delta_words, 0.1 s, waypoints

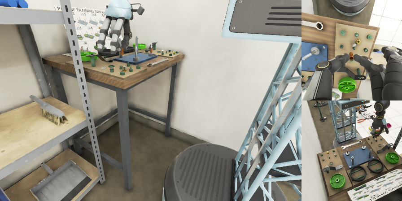R -126 105 673, -3 100 -5, -42 -5 -91, 9, tips 0 -18 175, 30 95 176, 0 14 178, -30 100 175. Base. Camera 1012, 2 49 87, 100 -3 0

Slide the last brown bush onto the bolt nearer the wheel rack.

R right 15 up 17 away 39 cw 7 close 9t500508497i500499500m500487495r500500500
